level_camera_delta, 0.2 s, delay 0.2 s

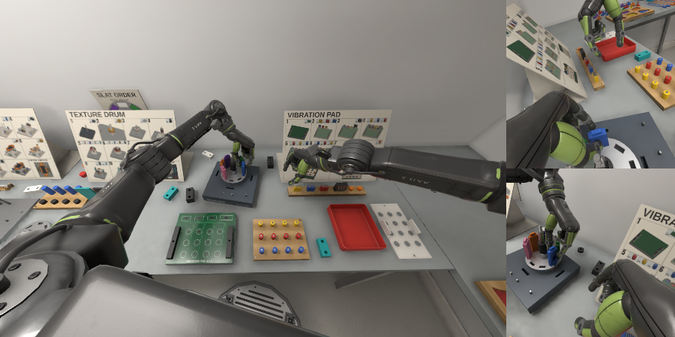R 120 442 361, -41 91 -7, -18 0 98, 28, tips 15 17 124, 15 77 125, 6 43 74, -10 40 66, -21 39 59. L -35 493 459, -1 92 -40, -100 -2 -2, 7, tips 15 -31 124, 15 -62 125, 7 -42 68, -10 -41 60, -22 -40 55. Base. Camera 607, 0 75 66, 100 0 0

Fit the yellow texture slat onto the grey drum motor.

R500500500500500500500t500500500i500500499m500500500r500500500l500500500 L500496501500500500499t500500500i500500500m500499504r500501505l500500503 B500500500
